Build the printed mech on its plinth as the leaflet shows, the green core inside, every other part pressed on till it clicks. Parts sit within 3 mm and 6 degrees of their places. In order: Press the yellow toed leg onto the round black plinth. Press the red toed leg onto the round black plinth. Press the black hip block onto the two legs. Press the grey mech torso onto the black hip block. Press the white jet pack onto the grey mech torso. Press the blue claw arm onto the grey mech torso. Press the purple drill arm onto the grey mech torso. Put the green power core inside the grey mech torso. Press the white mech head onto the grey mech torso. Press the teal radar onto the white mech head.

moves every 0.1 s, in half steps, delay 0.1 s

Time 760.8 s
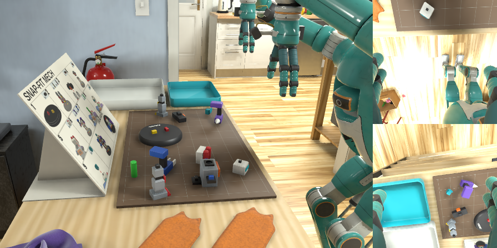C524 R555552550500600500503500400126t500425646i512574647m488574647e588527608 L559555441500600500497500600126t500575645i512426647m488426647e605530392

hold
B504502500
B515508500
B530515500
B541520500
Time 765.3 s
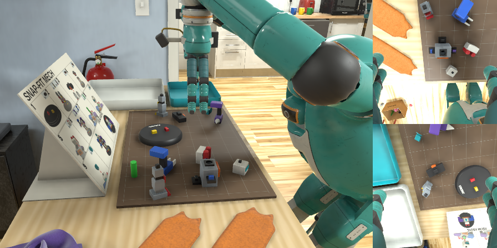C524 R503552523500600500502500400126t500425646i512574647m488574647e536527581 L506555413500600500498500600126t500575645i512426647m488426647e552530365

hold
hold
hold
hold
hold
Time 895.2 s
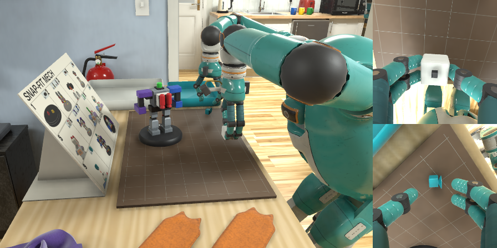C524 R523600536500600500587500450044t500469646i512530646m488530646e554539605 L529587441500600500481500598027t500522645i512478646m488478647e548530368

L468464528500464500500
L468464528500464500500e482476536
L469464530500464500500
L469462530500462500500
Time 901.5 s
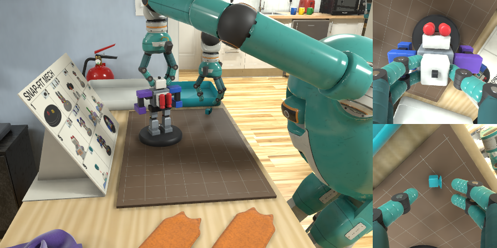C524 R523600536500600500587500450044t500469646i512530646m488530646e554539605 L480568485502600501412502453027t500523645i512478646m488478646e529521430

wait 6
L498504500
L500506500
hold
hold
L500506502
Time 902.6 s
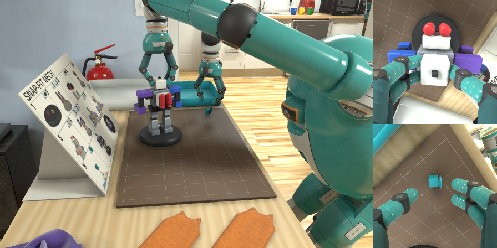C524 R523600536500600500587500450044t500469646i512530646m488530646e554539605 L480568485502600502412502453027t500523645i512478646m488478646e529521429

L500508502
L498508500
L498510500
hold
hold
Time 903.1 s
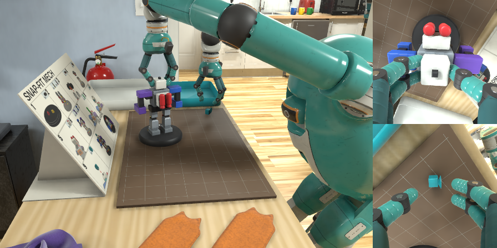C524 R523600536500600500587500450044t500469646i512530646m488530646e554539605 L480568485501600502412502453027t500523645i512478646m488478646e529521429

hold
L498506502
L498504502
L498502502
R498500500
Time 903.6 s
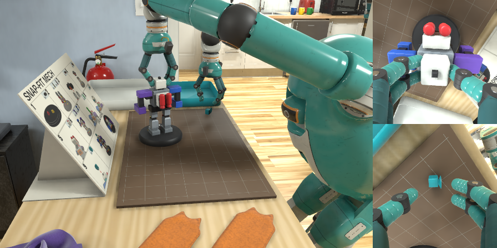C524 R523600536500600500587500450044t500469646i512530646m488530646e554539605 L480568485502600501412502453027t500523645i512478646m488478646e529521430

L498502502
hold
hold
hold
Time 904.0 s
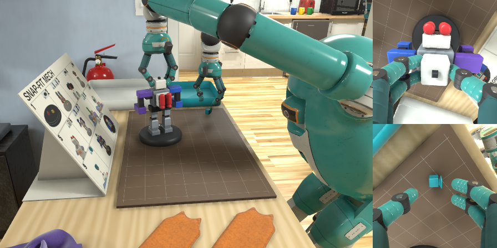C524 R523600536500600500587500450044t500469646i512530646m488530646e554539605 L480568485502600501411502453027t500523645i512478646m488478646e529521430

L500498500
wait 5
L500502500
hold
L500504500
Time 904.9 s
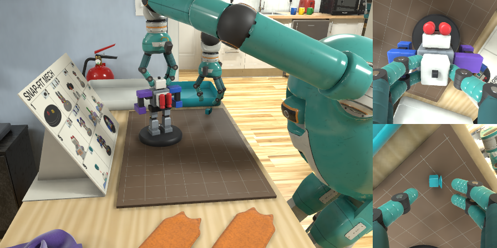C524 R523600536500600500587500450044t500469646i512530646m488530646e554539605 L480568485502600501412502453027t500523645i512478646m488478646e529521430

hold
L498502500
L498502500
hold
L498504502
